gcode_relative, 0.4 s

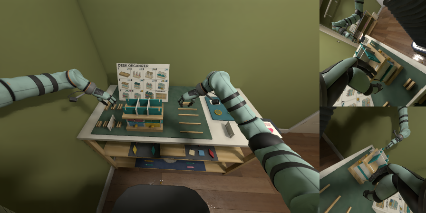R 530 -123 1021, 17 2 -98, 1 100 2, 24, tips 12 21 104, 18 58 105, 3 58 105. L 530 307 1012, 18 -1 -98, 3 100 -1, 25, tips 13 -21 104, 18 -58 106, 4 -58 105. Base. Camera 108 4 1443, 69 3 -72, 4 -100 0

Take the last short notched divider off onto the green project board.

T1 G91 G1 X5.6 Y90.1 Z23.1 A-0.7 B0.2 C0.0 S24.5
T2 G91 G1 X2.2 Y-18.7 Z24.9 A0.6 B0.4 C0.4 S24.8
